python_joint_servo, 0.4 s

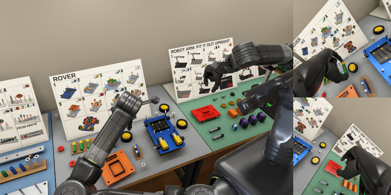R joints 131 42 -81 122 88 -100 84, 424 -130 243, 0 0 -100, 99 -11 0, 18, tips 15 24 124, 15 70 125, 7 43 74, -10 40 66, -21 39 59. L joints 86 56 -55 119 65 -91 48, 505 226 128, 0 0 -100, -99 13 0, 29, tips 15 -17 124, 15 -76 125, 6 -45 62, -10 -43 56, -22 -42 51. Torso joints 181. Base. Camera -50 439 758, 67 -37 -64, -48 -88 0
right.servo_j([2.281, 0.727, -1.422, 2.122, 1.537, -1.744, 1.475])
right.gripper.move(0.018)
right.move_thumb(0.015, 0.024, 0.124)
right.move_index(0.015, 0.070, 0.125)
right.move_middle(0.007, 0.043, 0.074)
right.move_ring(-0.010, 0.040, 0.066)
right.move_little(-0.021, 0.039, 0.059)
left.servo_j([1.500, 0.972, -0.956, 2.072, 1.137, -1.585, 0.831])
left.gripper.move(0.029)
left.move_thumb(0.015, -0.017, 0.124)
left.move_index(0.015, -0.076, 0.125)
left.move_middle(0.006, -0.045, 0.062)
left.move_ring(-0.010, -0.043, 0.056)
left.move_little(-0.022, -0.042, 0.051)
torso.move(0.181)
base.move(0.000, 0.000, 0.000)

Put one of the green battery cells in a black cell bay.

right.servo_j([2.284, 0.727, -1.420, 2.121, 1.539, -1.745, 1.474])
right.gripper.move(0.019)
right.move_thumb(0.015, 0.023, 0.124)
right.move_middle(0.006, 0.043, 0.074)
right.move_little(-0.021, 0.039, 0.060)
left.servo_j([1.578, 0.763, -1.019, 2.136, 1.089, -1.737, 1.062])
left.gripper.move(0.013)
left.move_thumb(0.016, -0.027, 0.123)
left.move_index(0.016, -0.065, 0.123)
left.move_middle(0.006, -0.045, 0.063)
left.move_ring(-0.011, -0.043, 0.056)
